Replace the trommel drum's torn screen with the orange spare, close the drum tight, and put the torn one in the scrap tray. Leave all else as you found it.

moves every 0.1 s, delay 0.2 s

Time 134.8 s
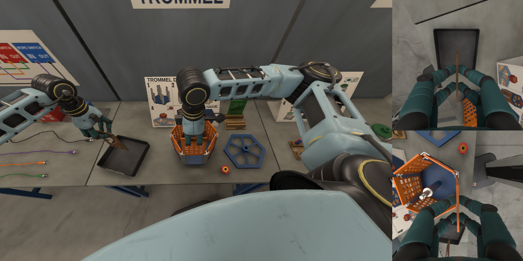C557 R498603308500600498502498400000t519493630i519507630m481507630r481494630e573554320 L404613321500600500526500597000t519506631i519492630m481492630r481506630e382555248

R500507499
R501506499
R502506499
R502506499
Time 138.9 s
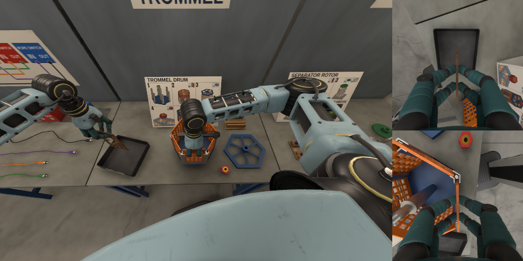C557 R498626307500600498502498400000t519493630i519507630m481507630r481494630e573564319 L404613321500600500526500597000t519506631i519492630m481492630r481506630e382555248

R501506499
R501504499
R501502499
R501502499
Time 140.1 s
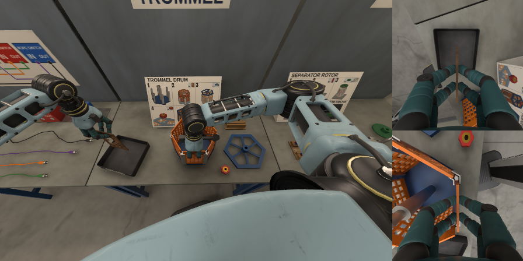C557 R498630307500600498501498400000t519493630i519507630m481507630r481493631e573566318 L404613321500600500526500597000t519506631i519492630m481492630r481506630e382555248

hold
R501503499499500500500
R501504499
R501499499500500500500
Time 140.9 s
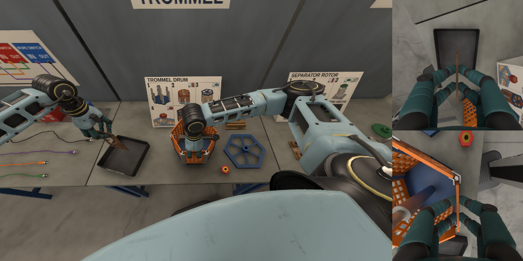C557 R498630308500600497501497400000t519493630i519507630m481507630r481494630e573566318 L404613321500600500526500597000t519506631i519492630m481492630r481506630e382555248

hold
R501500499t500514493i500477486m500477486r500523486
Rt500504498i500493497m500493497r500507497
Rt500499500i500501500m500501500r500499500
Rt500497500i500503500m500503500r500497500
Rt500495500i500505500m500505500r500495500
Rt500483500i500517500m500517500r500483500
Rt500484500r500483500
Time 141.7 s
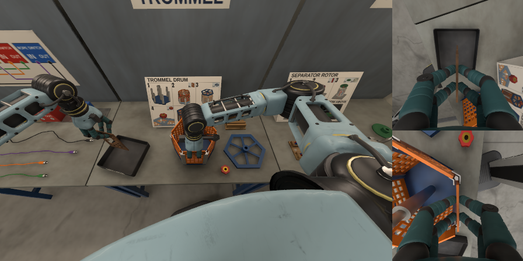C557 R498630308500600497501497400002t519491631i519509631m481509631r481491631e573566318 L404613321500600500526500597000t519506631i519492630m481492630r481506630e382555248

Rt500489500i500512500m500511500r500488500
Ri500504500
Ri500501500m500501500r500499500
hold
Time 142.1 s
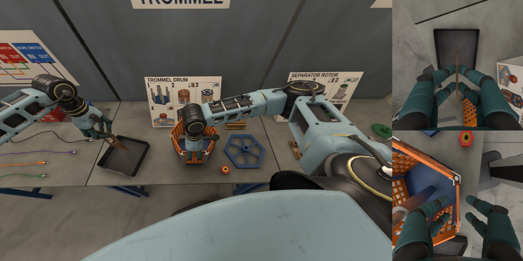C557 R498630307500600497501497400032t519476631i519524631m481524631r481476631e573566318 L404613321500600500526500597000t519506631i519492630m481492630r481506630e382555248

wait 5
R501499498
R501496498
R500493498
R500489499
R499486500
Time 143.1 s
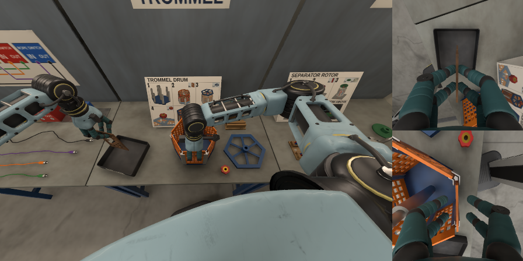C557 R498630307500600497501497400033t519475631i519525631m481524631r481475631e573566318 L404613321500600500526500597000t519506631i519492630m481492630r481506630e382555248

R500484500501500500500
R500483499
R501483498501500501500
R501484499501500501500
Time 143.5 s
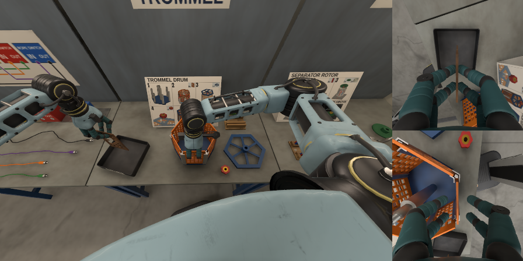C557 R497625307500600498501498400033t519475631i519525631m481524631r481475631e573564319 L404613321500600500526500597000t519506631i519492630m481492630r481506630e382555248

R501486500501500500500
R501490500
R500494499
hold
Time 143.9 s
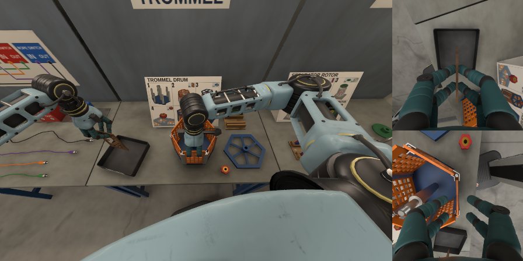C557 R497620307499600499501499400033t519475631i519525631m481524631r481475631e573562319 L404613321500600500526500597000t519506631i519492630m481492630r481506630e382555248

R501499499
hold
hold
R510499500500503500500
R519498502501507500500
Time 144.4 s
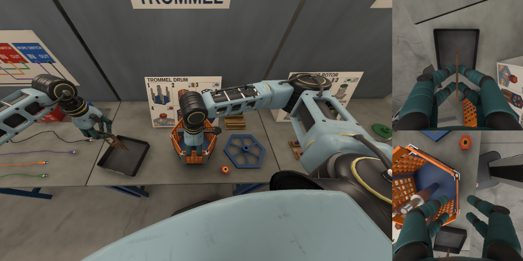C557 R498619307500600499501499400033t519475631i519525631m481524631r481475631e573561319 L404613321500600500526500597000t519506631i519492630m481492630r481506630e382555248

R528496504501511500500
R533495506500513500500
R537495507500514500500
R539496507500515500500
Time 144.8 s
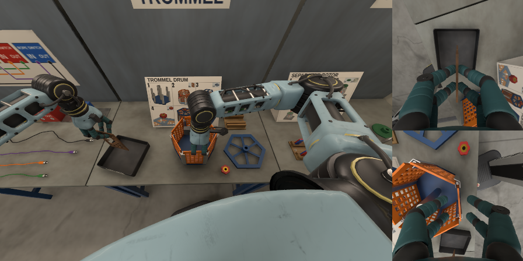C557 R504618309499600500493500400033t519475631i519525631m481524631r481475631e579561317 L405613321501600500526500597000t519506631i519492630m481492630r481506630e382555248

R539498507500515500500
R539500507500516500500
R540503507500516499500
R541504508500516499500
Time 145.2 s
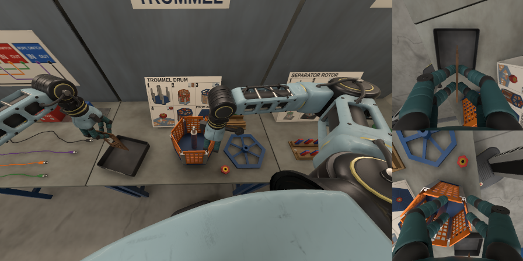C557 R517617311498600500475500403033t519475631i519525631m481524631r481475631e592559310 L404613321500600500526500597000t519506631i519492630m481492630r481506630e382555248

R540506508500515499500
R539508509500515499500
R539508510500516499500
R539509511500516500500
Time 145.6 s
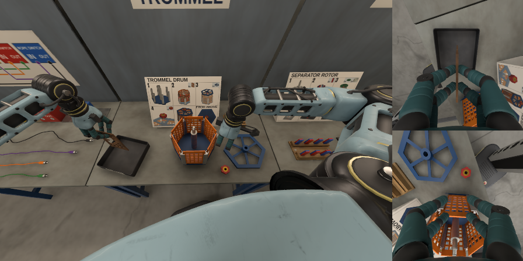C557 R531619315499600500457500410033t519475631i519525631m481524631r481475631e605557300 L404613321500600500526500597000t519506631i519492630m481492630r481506630e382555248

R539509511500516500500
R538510511500515500500
R535514511500515499500
R532518511501514499500
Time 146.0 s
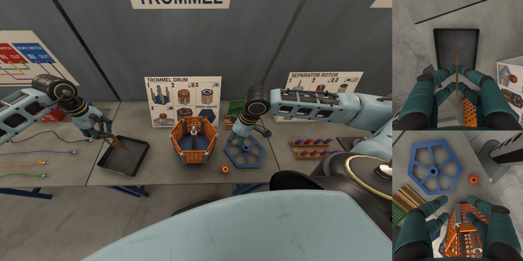C557 R544622319499600500440499420033t519475631i519525631m481524631r481475631e613554289 L404613321500600500526500597000t519506631i519492630m481492630r481506630e382555248

R530523511501513499500
R529526511501513499500
R528528510500513500500
R526529510500513500500
